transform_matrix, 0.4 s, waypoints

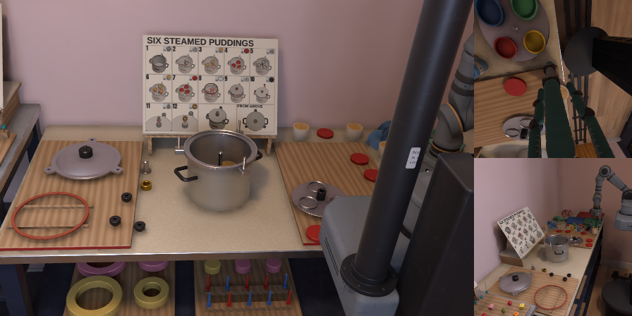R 339 -155 73, 0 0 -100, -85 -53 0, 61. Base. Camera -600 474 864, 83 -12 -54, -10 -99 7
matrix: 0.528 -0.850 0.004 0.339 -0.850 -0.528 -0.001 -0.155 0.003 -0.003 -1.000 0.073; gripper: 0.061
base: 0.000 0.000 0.000

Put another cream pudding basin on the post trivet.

matrix: 0.528 -0.849 0.004 0.379 -0.849 -0.528 -0.001 -0.101 0.003 -0.003 -1.000 0.206; gripper: 0.057
